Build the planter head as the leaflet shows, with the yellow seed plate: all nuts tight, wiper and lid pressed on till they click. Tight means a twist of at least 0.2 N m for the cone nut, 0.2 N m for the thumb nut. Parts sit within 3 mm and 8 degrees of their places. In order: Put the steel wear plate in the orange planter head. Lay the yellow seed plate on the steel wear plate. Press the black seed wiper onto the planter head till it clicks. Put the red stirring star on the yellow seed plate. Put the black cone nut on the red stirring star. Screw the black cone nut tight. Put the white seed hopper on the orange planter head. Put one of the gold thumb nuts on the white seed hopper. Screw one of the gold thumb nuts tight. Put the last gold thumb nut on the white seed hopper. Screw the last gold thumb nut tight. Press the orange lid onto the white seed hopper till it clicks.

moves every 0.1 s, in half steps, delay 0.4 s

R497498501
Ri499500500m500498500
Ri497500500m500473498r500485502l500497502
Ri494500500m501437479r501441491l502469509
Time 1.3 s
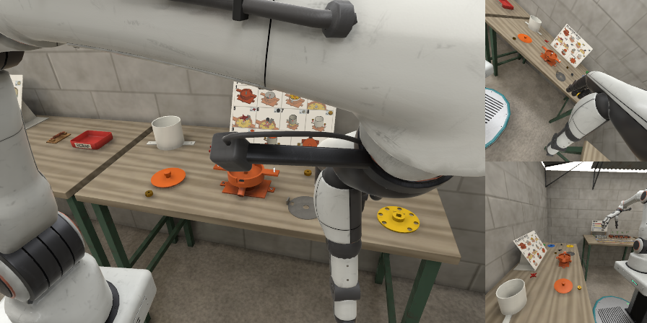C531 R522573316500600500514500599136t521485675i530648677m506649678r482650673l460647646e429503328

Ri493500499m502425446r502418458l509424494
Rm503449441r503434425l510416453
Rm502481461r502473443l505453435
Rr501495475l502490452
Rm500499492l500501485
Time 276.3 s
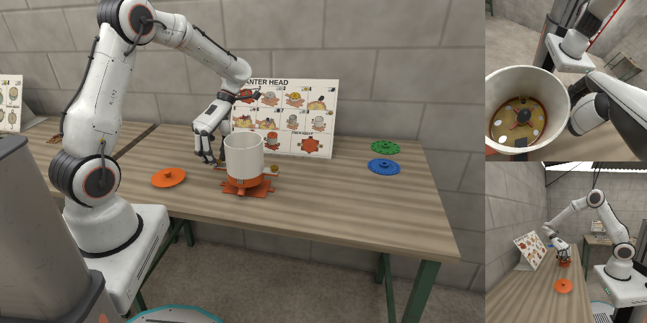C531 R468630473502599490422495437019t518544676i535584678m509585678r486561579l469560572e435515434

R498498499500498500500
R498498499502486501500r500498505l500500502
R499498497502474501500l501500502
R499498497500468500500r500500503
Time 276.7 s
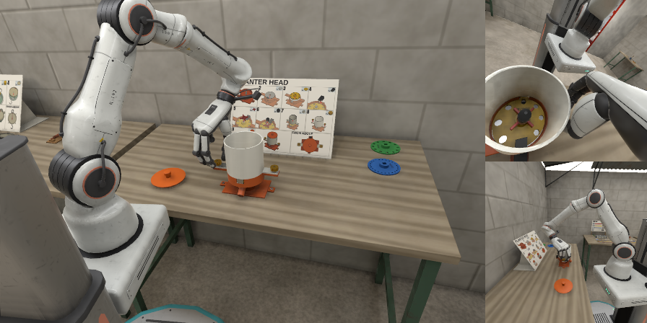C531 R468630473502599490422495437034t520538676i534593678m509594678r486559583l469559576e435515434

R498500499498466499500r500500503
R498500499498468499500r500501502l500499502
R498500499500468500500r500501502
R499498497500466500500
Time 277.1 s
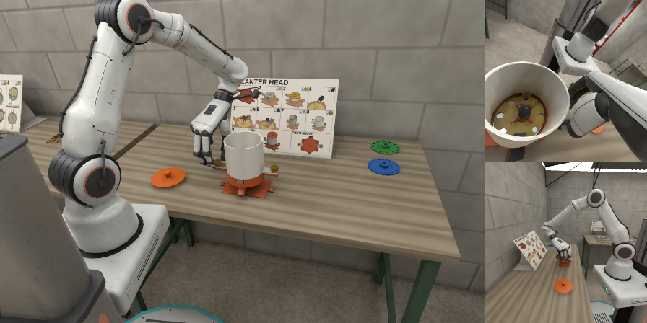C531 R468630473503600491431496427033t521539676i533593678m509594678r486556591l469556582e434515435

R497498497500466500500l501500500
R499498497500468500500
R499498497498470499500
R499498497499482497500
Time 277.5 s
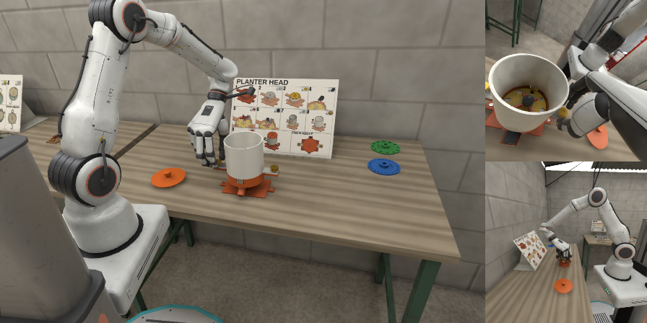C531 R468630473505600492452495413033t521539676i533593678m509594678r486557594l469555585e430514436

hold
R501498498500500500500
hold
hold
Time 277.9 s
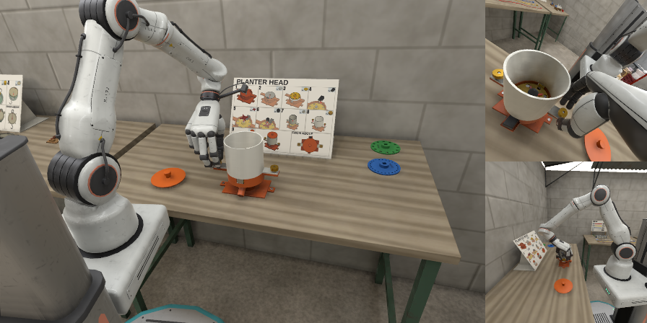C531 R468630473506600493474495404033t521539676i533593678m509594678r486557594l470556585e426513435

R499500497500488500500
R499500497500476500500
R499498497500472500500
R499498497500472500500
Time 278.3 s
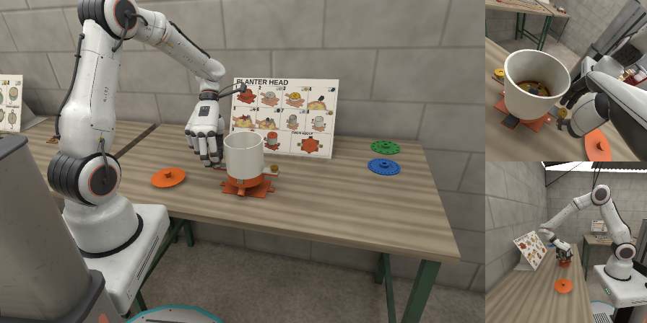C531 R468630473507600493474495404033t521539676i533593678m509594678r486557594l470556585e426512435

R501498498500472500500
R499498497500472500500
R499498497501472498500
R499498497501474498500
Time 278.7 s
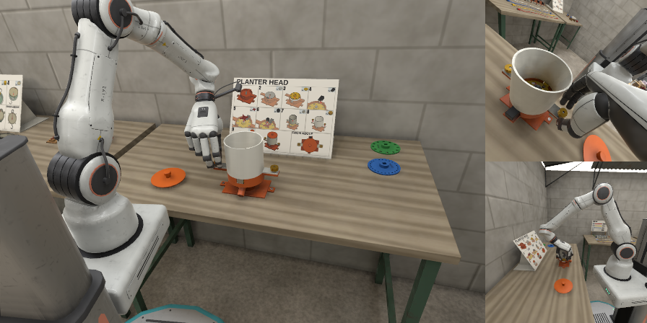C531 R468630473507600494488495401033t521539676i533593678m509594678r486557594l470556585e423511433

R499498497500484500500
R501498498500494500500
hold
Rt500501500i500498500m500498500
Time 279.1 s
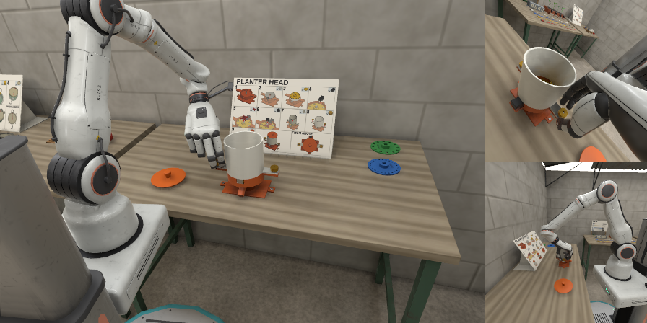C531 R468630473509600496512495401033t521539676i533593678m509594678r486557594l470556585e420509431

Rt500504500i500495500m500495500
hold
Rt500503500i500495500m500495500
Rt500503500i500495500m500495500
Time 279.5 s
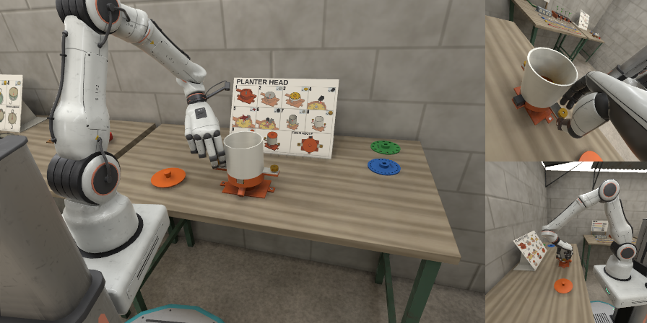C531 R468630473509600497517495402033t521539676i533593678m509594678r486557594l470556585e419508429

Rt500498500i500495500m500495500
Ri500495500m500495500
Ri500495500m500495500
R498498499500502500500t500501500i500499500m500500499
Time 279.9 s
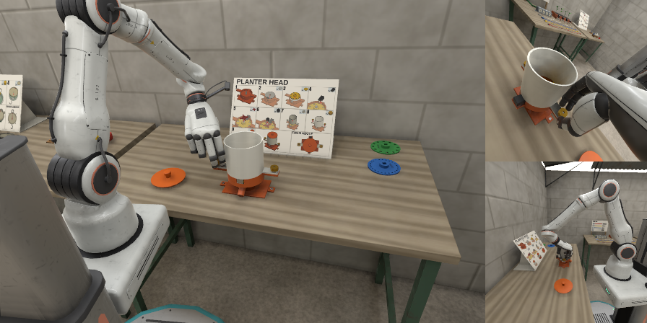C531 R468630473509600497517495402023t521543676i534587678m509587678r486557594l470556585e419508429

R498498499500514500500t501512498i499495498m500496498r500500498l500500498
R499500502500528500500t502523493i498490495m499491495r500500496l500500496
R500500500500536500500t503529490i497486494m499487494r500500496l501500496
R500500500500536500500t504527491r500500496l501501496
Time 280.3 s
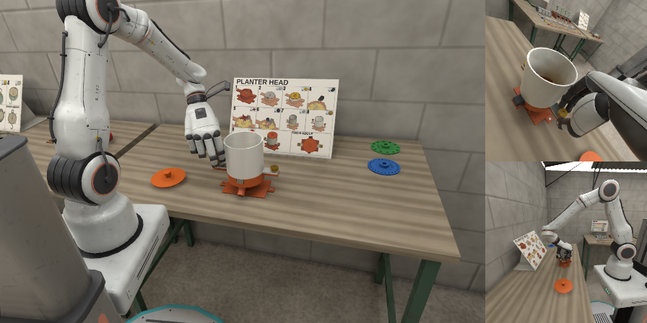C531 R468630473509600497517495402020t521541676i534582679m509582678r486557594l470556585e419508429

R498500499502536501500t505527491i497486495m500486494r500500496l501501496
R498498499502534501500r499500496
R498498499500534500500r499501496l500501497
R500500500500536500500t508527491r500501496l500501497
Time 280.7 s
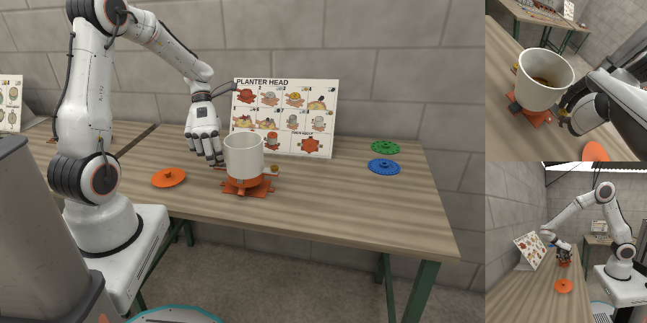C531 R468630473509599495496495400014t519546675i534581677m508582677r486557590l470556581e421510432

R500500500502536501500
R500500500502536501500t510527491r500501497l500501497
R500500500500536500500
R500500500500534500500t512526491m498485493r499502498l500501498
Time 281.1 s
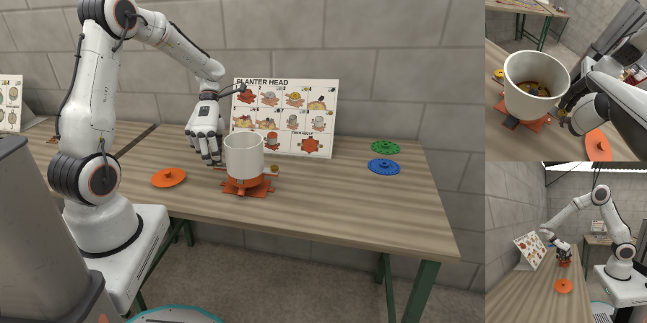C531 R468630473507599492471495405014t517546675i534580677m510583678r486558584l470557576e426512435

R500500500502534501500
R501500498502536501500
R501502498502536501500t513526491i496486495r500502499
R500502500502534501500
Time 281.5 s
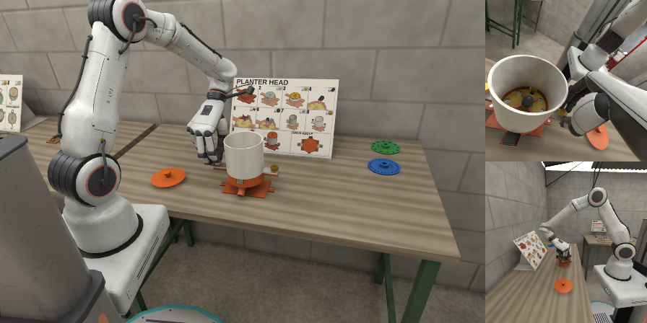C531 R468630473505599491446495416013t516547675i534580677m509582677r486559581l469559573e430514436

R501502498502522501500
R499502497
Rt515526492
hold
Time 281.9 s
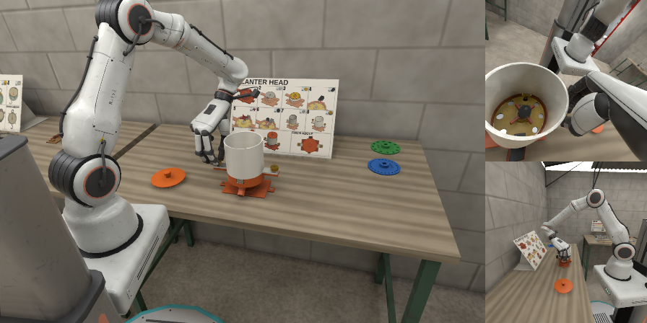C531 R468630473503599490427495432012t516547675i534581677m508581677r486561580l469559572e434515435

R498498499500500500500
hold
R499502497
Rt501515494i499493497m500491495
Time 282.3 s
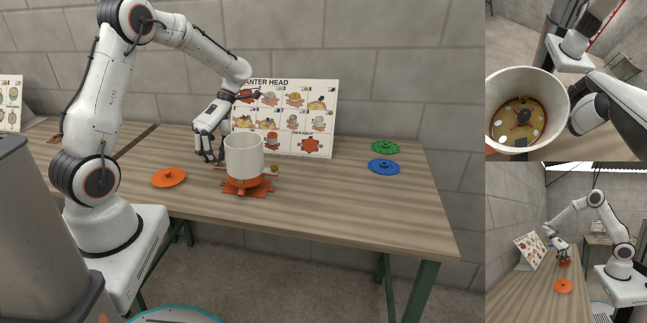C531 R468630473502600490422495437012t517547675i534581678m508581677r486561580l469559572e435515434

hold
Rr500500501l500500501
R504510495t499504498i499501499m500499498r500498503l501499504
R504512495t498490502i501512501m501510500r500498505l501498505
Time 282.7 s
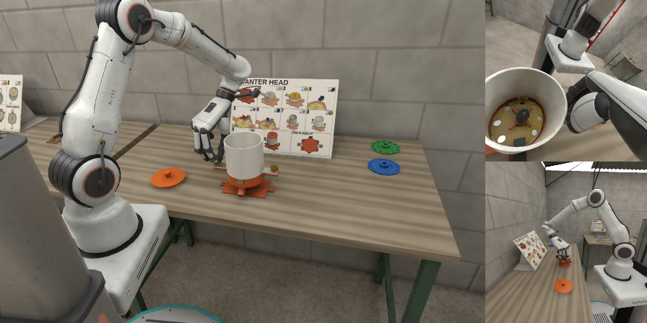C531 R468628474502600490422495437000t524556674i533576676m508579677r486561580l469559572e434515434

Rt497482504i501515502m501516502r500498507l500498507
Rt498479504i501519503m501515502l500499505
Rt498476505i500510501m500507501
Rt498474505i500503500r500500503l501500502
Rt498472505l501500502
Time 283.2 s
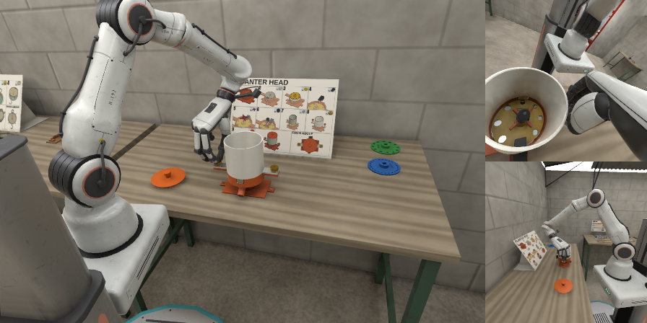C531 R468629474502600490422495438006t523556672i533582676m509585676r486559584l469557576e435515434

Rt498470505r500500503l500500502
Rt499489502r500500503l500500502
Rt500508500r500499502
R499496497t501512499r500499502l501499501
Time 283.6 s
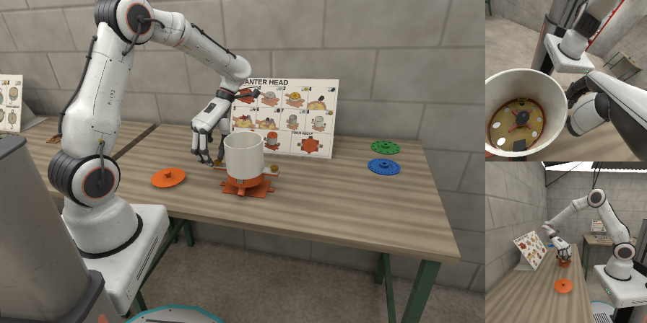C531 R468628473502600490422496438025t523550673i534596678m509596678r486558590l469556581e434515434

Rt501509499l501499501
hold
hold
R488480509
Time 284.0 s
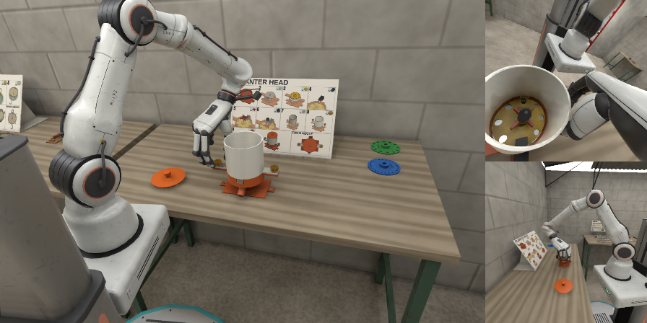C531 R469630473502599490422495437046t521528678i534595678m509596678r486558593l469556583e435516435

R476464521
R462466525502492501500
R450480523502482501500
R441496517504474501500
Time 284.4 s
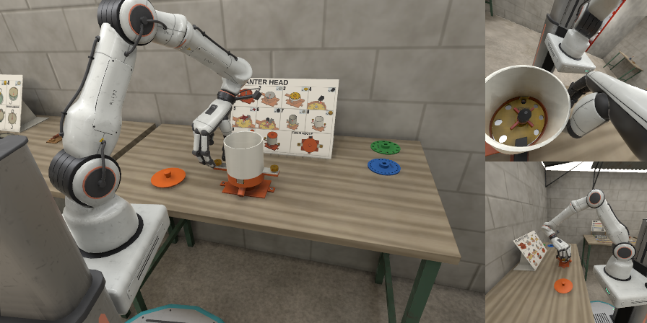C531 R468630473502599490422495437037t522537677i534595678m509596678r486557594l470555584e435515434

R437510512504468501500t500499500i500501500m500501500
R434516506504466501500
R434516506504466501500m500501500
R434516506503466503500
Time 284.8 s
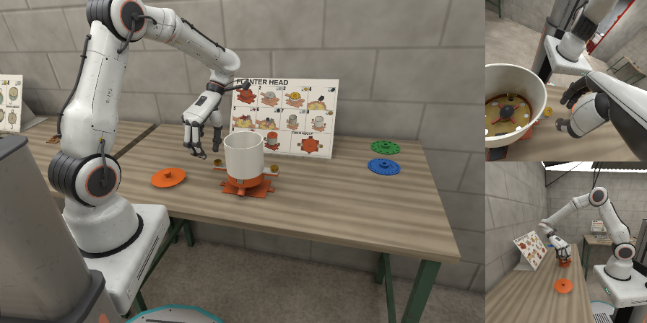C531 R460624479502600492428496430037t522537677i534595678m509596678r486557594l470555584e430513434

R435514509503466503500t500499500i500501500m500501500
R437514510503466503500
R435516509502466505500i500501500m500501500
R435516509502466505500
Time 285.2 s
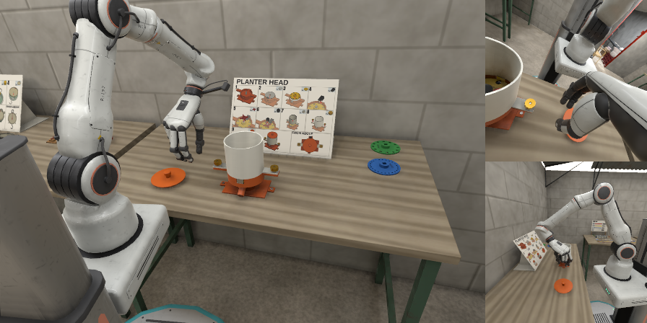C531 R445628482504600495449498414039t522536677i534596678m509597678r486557594l470555584e422511434

R438518508502468505500
R442522507503470503500
R451528506503476503500t500499500i500501500
R471532505503486503500
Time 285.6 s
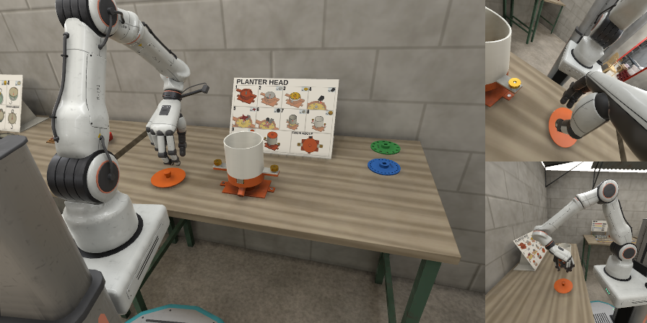C531 R431631484503600498473498404041t521535677i534597678m509598678r486557594l470555584e414510435

R491532501
R501518498
R501504498499500502500
R501498498
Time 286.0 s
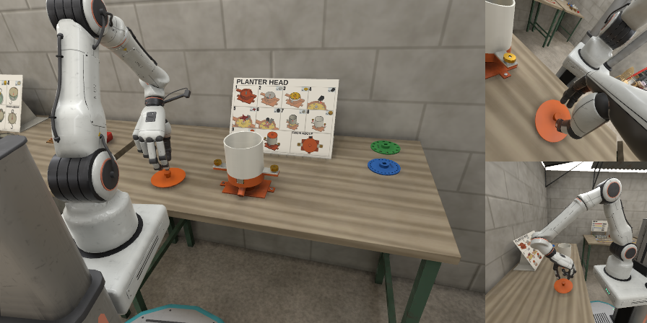C531 R419637486501600500494500400042t521535677i534598678m509598678r486557594l470555584e408511437

hold
hold
R501504496502500501500
R503508497
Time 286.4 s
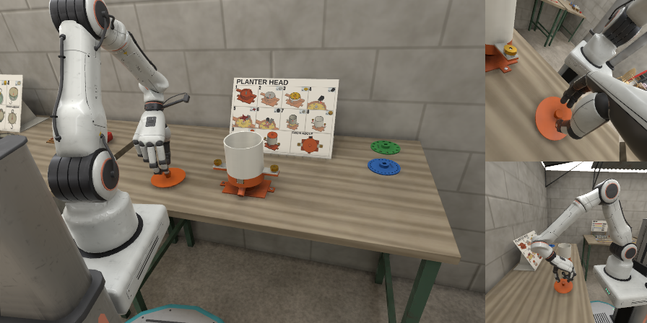C531 R419641487501600500494500400042t521535677i534598678m509598678r486557594l470555584e408512440

R503510497
R501510496
R501510496
R501510496
R501510496
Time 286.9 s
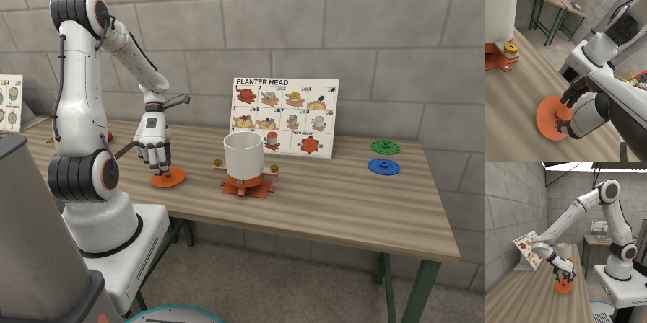C531 R419642487500600500495500400042t521535677i534598678m509598678r486557594l470555584e408512440

R501508498
R501508498
R501510498
R501510498
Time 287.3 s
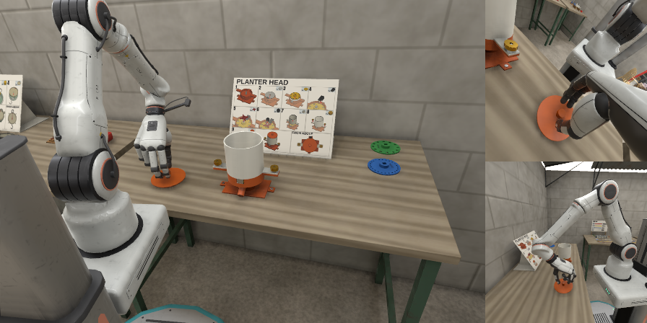C531 R419645486500600500495500400042t521535677i534598678m509598678r486557594l470555584e408513441

R501510498
R501508498
R501506498
R501498498
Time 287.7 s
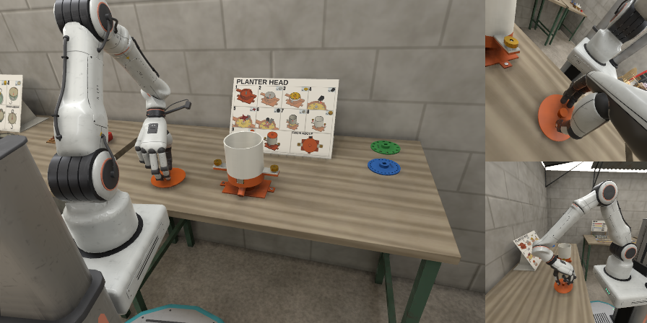C531 R419647486500600500495500400042t521535677i534598678m509598678r486557594l470555584e408514442

hold
hold
hold
hold
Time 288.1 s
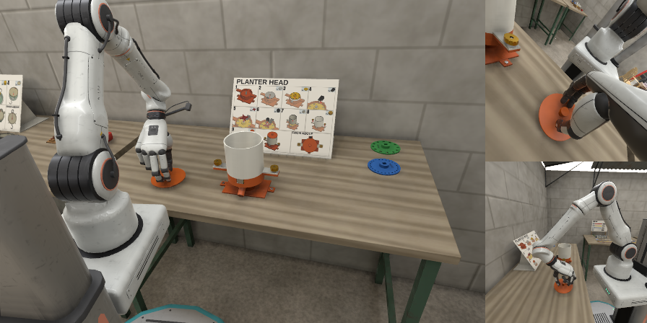C531 R419648486500600500494500400042t521535677i534598678m509598678r486557594l470555584e408514443

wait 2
Rt500503500i500498500m500497500
R501498498t500505500i500496500m500495500
Rt500505500i500496500m500495500
Rt500505500i500496500m500495500
Rt500504500i500496500m500495500
Rt500504500i500496500m500495500
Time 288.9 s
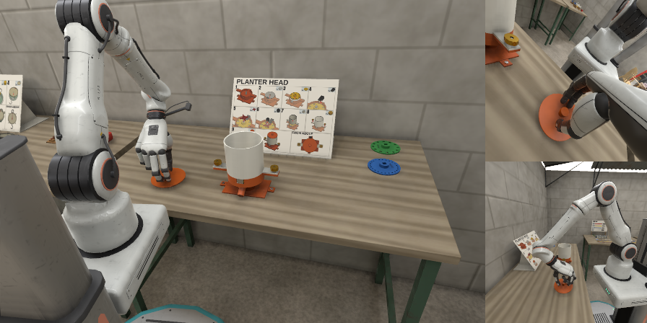C531 R419648486500600500495500400041t521535677i534598678m509597678r486557594l470555584e408514443

Rt500504500i500496500m500495500
Rt500505500i500496500m500495500
Rt500505500i500496500m500495500
Rt500499500i500496500m500500499
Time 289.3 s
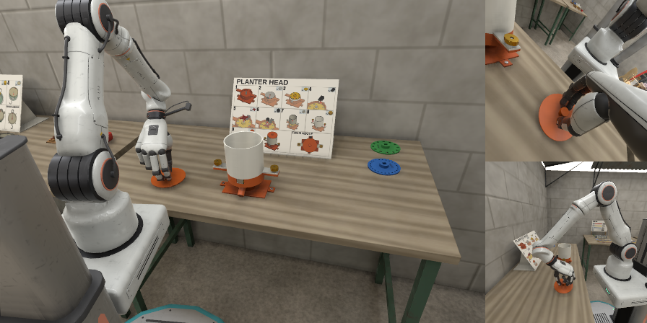C531 R419648486500600500495500400027t522542677i534592678m509589678r486557594l470555584e408514443

Ri500496500m500500499
Ri500498500
Rt501515496i499496498m500494498r500500498l500500499
Rt502524493i498493497m499489496r500500496l501500496
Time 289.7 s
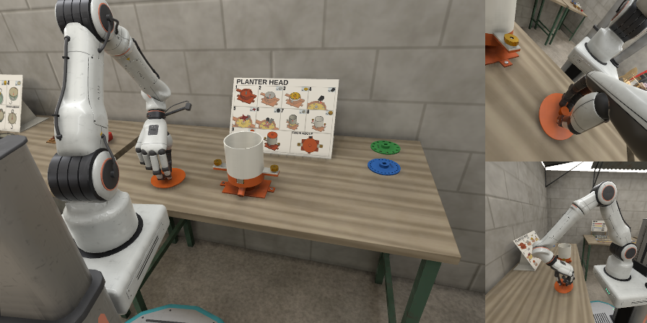C531 R419648486500600500495500400019t522545677i534587678m509585679r486557594l470555584e408514443

Rt502522494m499491497r500500496l501501496
Rt501522493i498490497m499489496r500500496l501501496
Rr500500496l501501496
R501494498r500500496
R501474498r499501496l500501497
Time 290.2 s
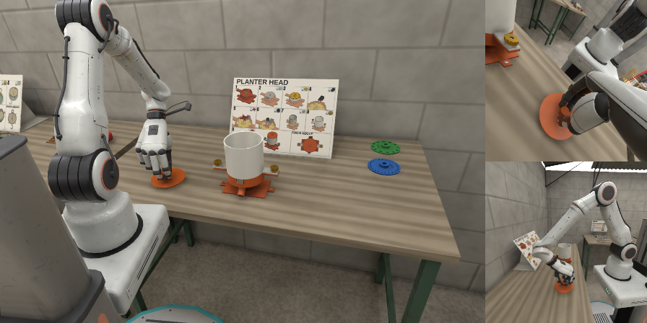C531 R419648486500600500495500400016t522547676i534585678m509585678r486557592l470555583e408514443

R506450496500498500500m500489495r499501496l500501497
R524430492500490500500
R545418486500482500500t502524492i498489496m500487494r500501497l500501497
R559414483500476500500t502527491i498487496m499486494
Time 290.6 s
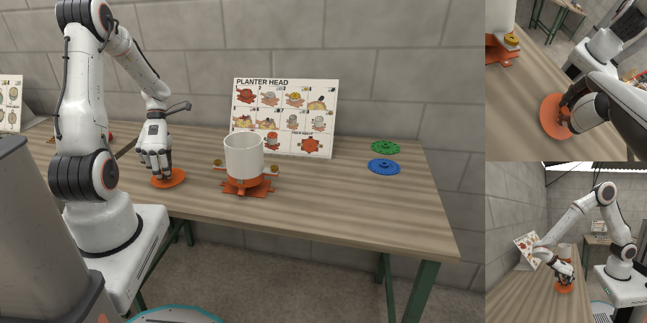C531 R419648486500600500495500400016t522548676i533585678m508584678r486557586l471557577e408514443

R564418482498474499500t502530489i498486495m499485493r500502498l500501498
R564418482499474497500l500501499
R564416480499474497500r499502499
R565416478497474497500r499502499
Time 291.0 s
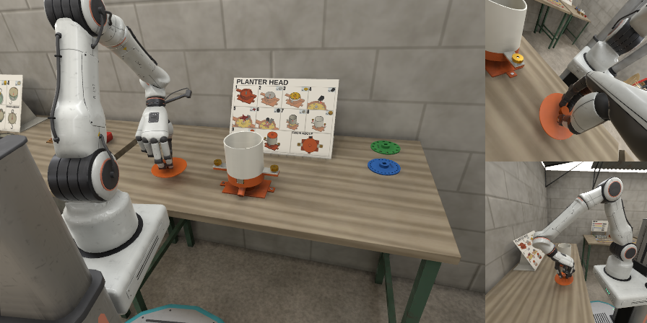C531 R424634485500600501502501400016t522548676i533585678m509584678r486558582l470558574e409509434

R567418479497474497500
R571424480498472495500
R577432480499470496500
R582446478499466497500
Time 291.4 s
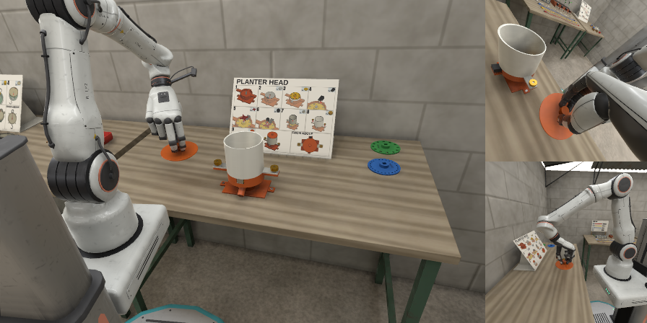C531 R438616481499600502522502402015t522548676i534585678m508584678r486560580l469559572e409504421

R587458476497464497500
R590474474498464495500
R587486476499464496500
R589494476499462497500
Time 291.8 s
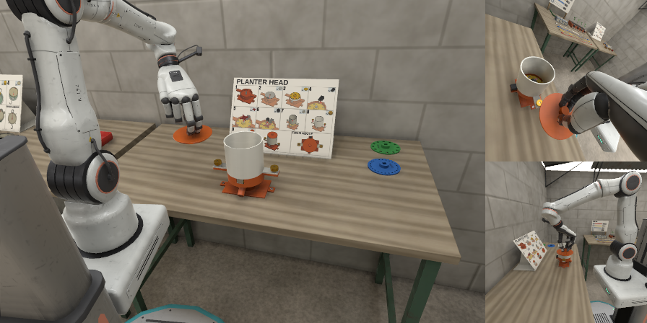C531 R453599476499600501542502409015t522548676i534585678m508584678r485561580l469560572e408501409

R587500476499464496500
R583508476501466496500
R571516480501470496500
R544526488499482496500
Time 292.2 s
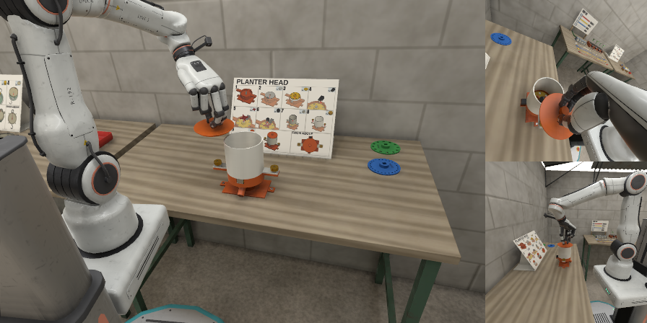C531 R472593471499600501565501424015t522548676i534585678m508584678r485561580l469560572e407500401

R515532495499494496500
R503522499
hold
hold
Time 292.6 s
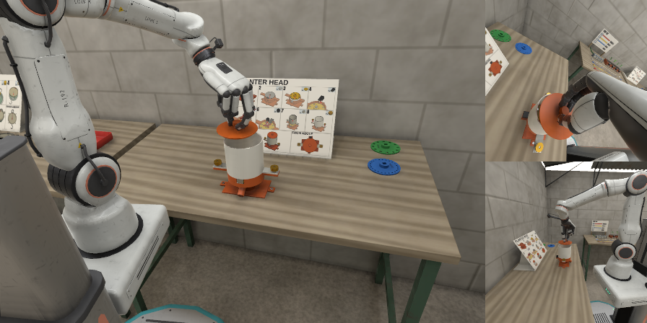C531 R489595466498600500582502443015t522548676i534585678m508584678r485561580l469560572e406500398

R498500499
hold
R499502502501498498500
R499506504
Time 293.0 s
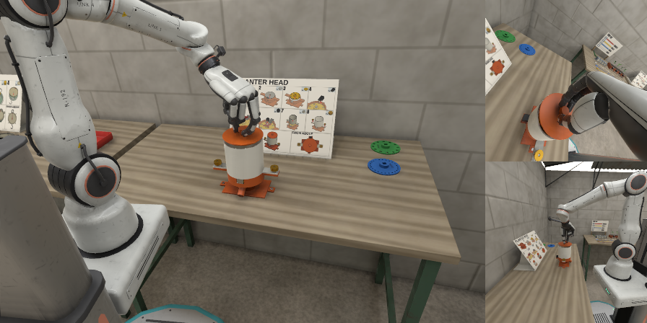C531 R491599465500600500584500445015t522548676i534585678m508584678r485561580l469560572e407500399

R499508502i497486495m500484492
R500508500
R501510498
R501510498
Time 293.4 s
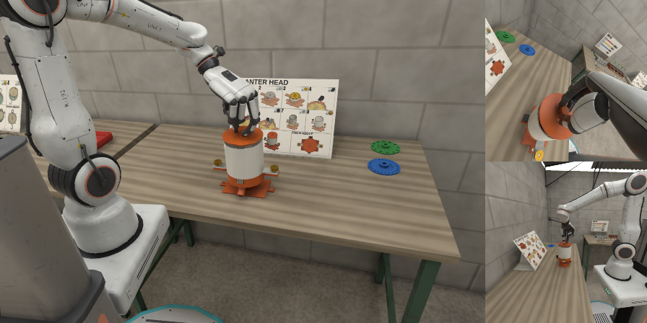C531 R491599465500600500584500445015t522548676i534585678m508584678r485561580l469560572e406500399

R500508500
R500506500
R500504500
R500504500
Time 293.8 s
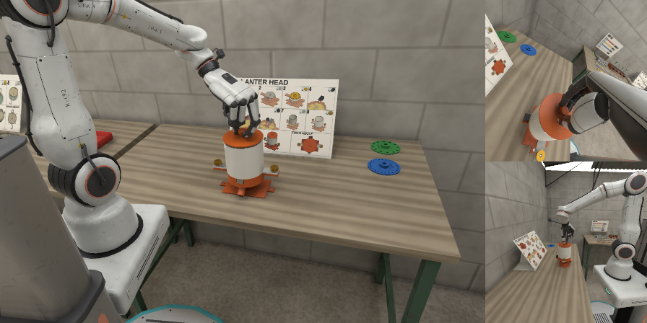C531 R491602466501600500584499446015t522548676i534584678m510584678r485561580l469560572e407500399

R500506500
R500508500
R500510500
R500512500
R500514500
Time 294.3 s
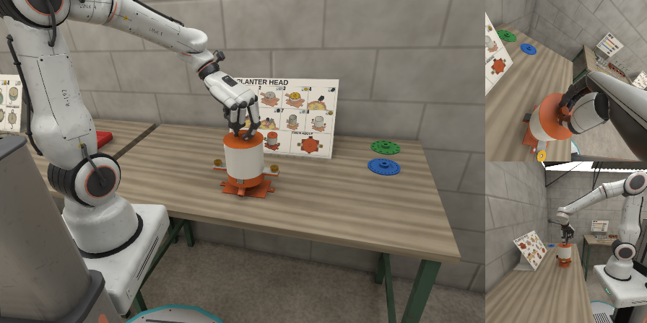C531 R491603466501600500584499446015t522548676i534584678m510584677r485561580l469560572e407500400

R500516500
R500516500
R500518500t503531488m499486494
R500520500
hold
R502500501500500500500
hold
